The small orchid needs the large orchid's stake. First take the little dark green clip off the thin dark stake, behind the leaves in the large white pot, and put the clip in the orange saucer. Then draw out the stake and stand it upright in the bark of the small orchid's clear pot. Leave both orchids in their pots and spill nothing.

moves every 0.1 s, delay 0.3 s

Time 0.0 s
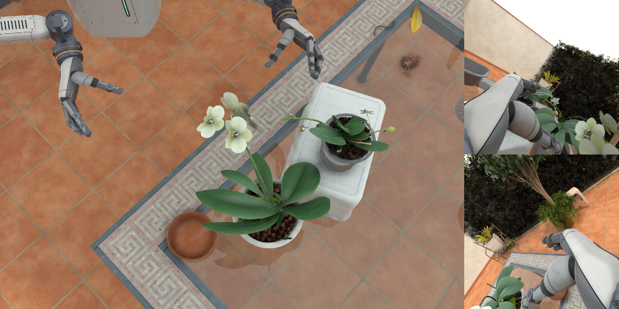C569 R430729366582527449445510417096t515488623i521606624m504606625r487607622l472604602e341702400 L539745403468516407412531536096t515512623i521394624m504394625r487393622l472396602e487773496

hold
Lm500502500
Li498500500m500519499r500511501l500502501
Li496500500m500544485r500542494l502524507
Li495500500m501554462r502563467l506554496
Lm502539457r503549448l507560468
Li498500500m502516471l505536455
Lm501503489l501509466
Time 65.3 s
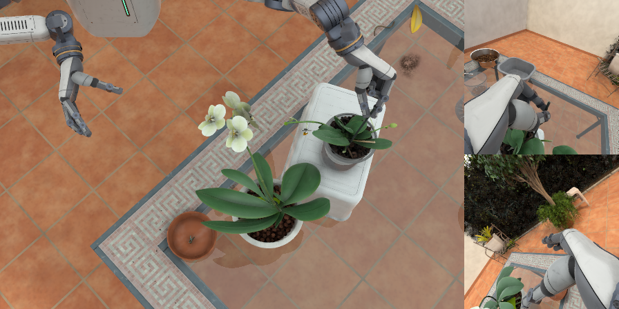C569 R430729366582527449445510417096t515488623i521606624m504606625r487607622l472604602e341703400 L575710355498568427400499502000t515461624i517447626m506455563r490457556l478458551e534722442

L500506500
L500503500
hold
hold
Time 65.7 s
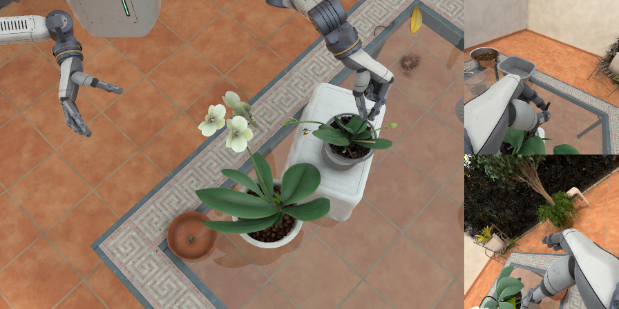C569 R430729366582527449445510417096t515488623i521606624m504606625r487607622l472604602e341703400 L574714356498568427400499502000t515461624i517447626m506455563r490457556l478458551e534722444

hold
hold
hold
hold
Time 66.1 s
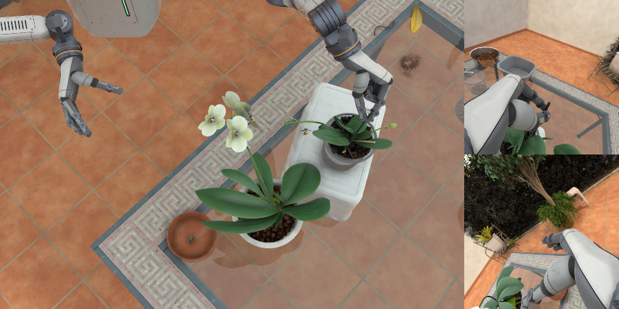C569 R430729366582527449445510417096t515488623i521606624m504606625r487607622l472604602e341703400 L574715356498568427400499502000t515461624i517447626m506455563r490457556l478458551e534722445

hold
hold
hold
hold
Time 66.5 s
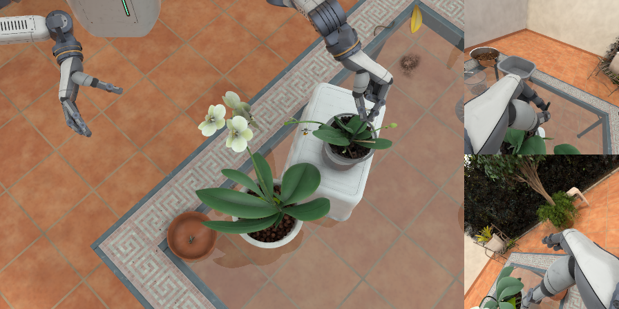C569 R430729366582527449445510417096t515488623i521606624m504606625r487607622l472604602e341703400 L574714356498568427400499502000t515461624i517447626m506455563r490457556l478458551e534722445

hold
hold
hold
hold
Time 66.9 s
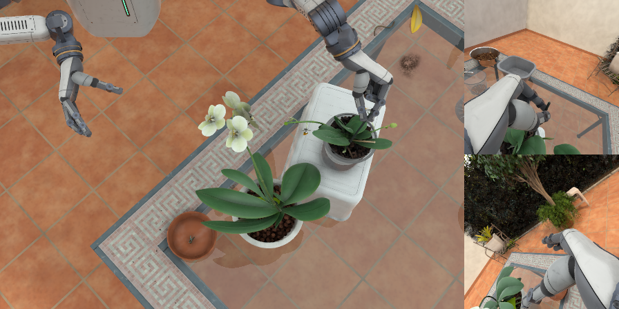C569 R430729366582527449445510417096t515488623i521606624m504606625r487607622l472604602e341703400 L574714356498568427400499502000t515461624i517447626m506455563r490457556l478458551e534722445

hold
hold
hold
hold
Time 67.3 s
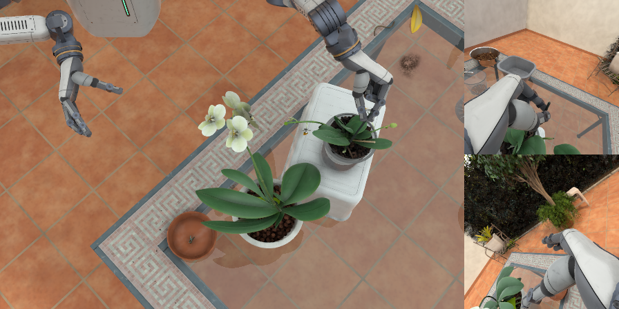C569 R430729366582527449445510417096t515488623i521606624m504606625r487607622l472604602e341703400 L574714356498568427400499502000t515461624i517447626m506455563r490457556l478458551e534722445

hold
hold
hold
hold
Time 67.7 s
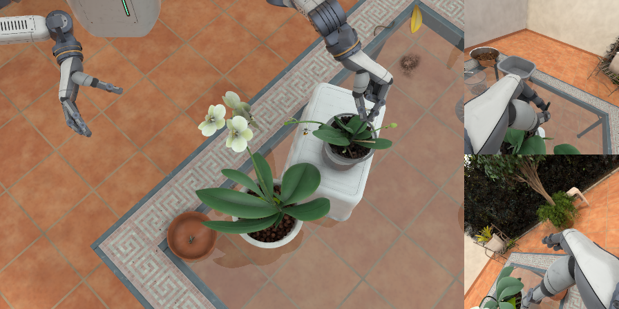C569 R430729366582527449445510417096t515488623i521606624m504606625r487607622l472604602e341703400 L574714356498568427400499502000t515461624i517447626m506455563r490457556l478458551e534722445

hold
hold
hold
hold
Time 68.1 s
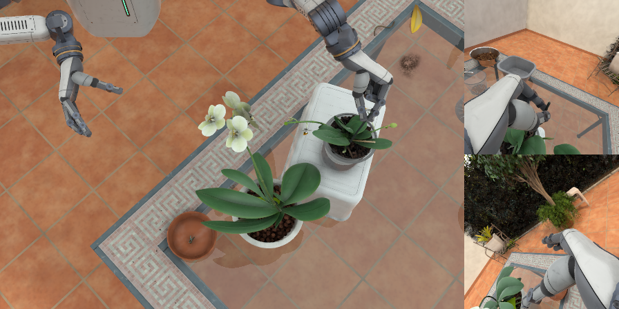C569 R430729366582527449445510417096t515488623i521606624m504606625r487607622l472604602e341703400 L574714356498568427400499502000t515461624i517447626m506455563r490457556l478458551e534722445

L500503500
L500506500
L500507500
L500506500
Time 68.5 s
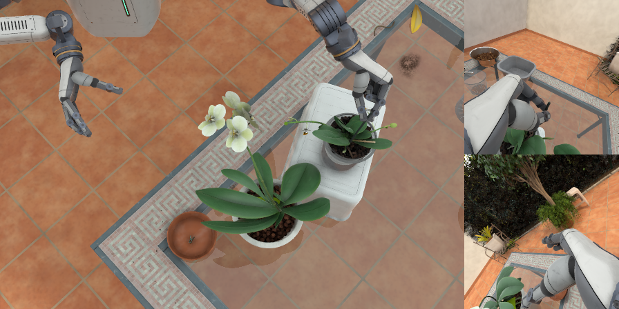C569 R430729366582527449445510417096t515488623i521606624m504606625r487607622l472604602e341703400 L574714356498568427400499502000t515461624i517447626m506455563r490457556l478458551e534722445

L500504500
hold
hold
hold
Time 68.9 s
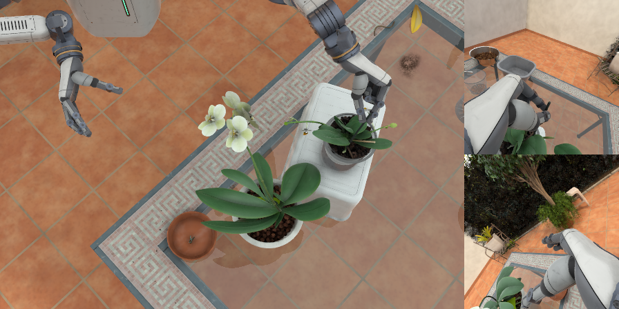C569 R430729366582527449445510417096t515488623i521606624m504606625r487607622l472604602e341703400 L574716356498568427400499502000t516461624i517447626m506455563r490457556l478458551e535721447

hold
hold
Lt500494498i501507498
Lt500498499i500502499
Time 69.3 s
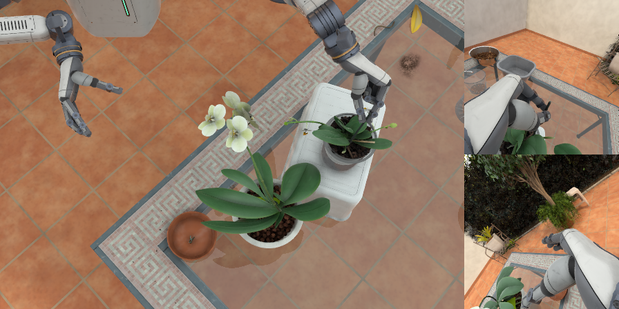C569 R430729366582527449445510417096t515488623i521606624m504606625r487607622l472604602e341703400 L574717356498568427400499502000t516461624i517447626m506455563r490457556l478458551e535721448

Lt500501500i500499500
Lt500503500i500497500
Lt500505500i500494500m500500501
Lt500515500i499483499m500499503r500501502l500501504
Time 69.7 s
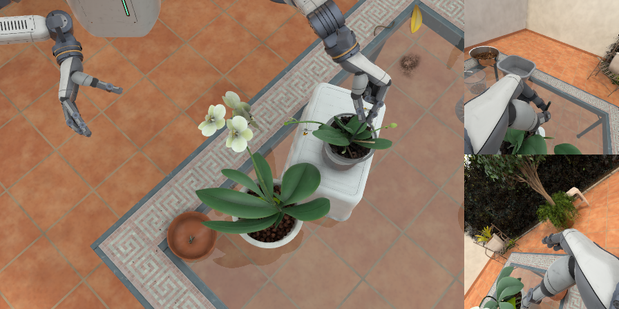C569 R430729366582527449445510417096t515488623i521606624m504606625r487607622l472604602e341703400 L574717356498568427400499502000t516462625i517447626m506455563r490457556l478458551e535721448

Lt499511500i498487500m500501507r500502506l500501503
Lm500501504r500501504l501502506
Lm500501506r500501507l501501504
Lm500501504r500501505l500500503
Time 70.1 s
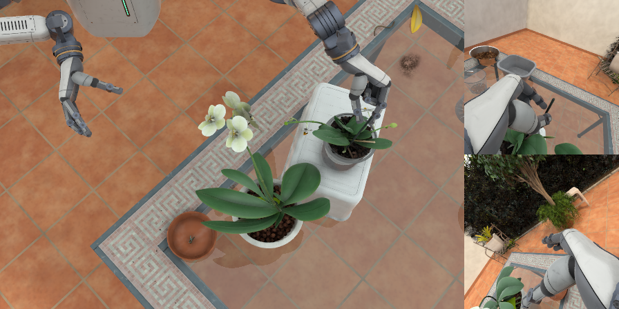C569 R430729366582527449445510417096t515488623i521606624m504606625r487607622l472604602e341703400 L574717356498568427400499502007t516469625i516439626m506455564r490457556l478459552e535721448

Lm500501504r500501503l500500502
Lm500500502r500500502
Lr500500501
Lm500499501
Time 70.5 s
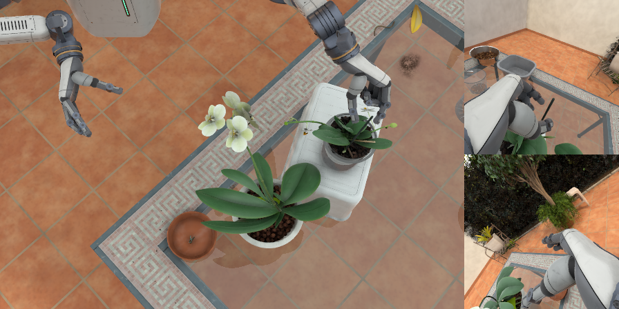C569 R430729366582527449445510417096t515488623i521606624m504606625r487607622l472604602e341703400 L574717356498568427400499502017t515476625i515430626m507457572r490459564l478460558e535721448

hold
hold
hold
hold
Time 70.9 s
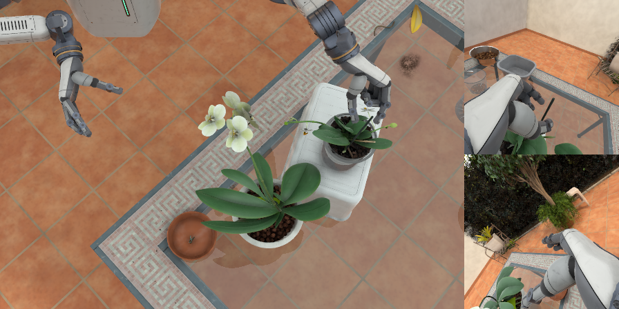C569 R430729366582527449445510417096t515488623i521606624m504606625r487607622l472604602e341703400 L574717356498568427400499502017t515476625i515430626m507457574r490460566l478461559e535721448

hold
hold
hold
hold
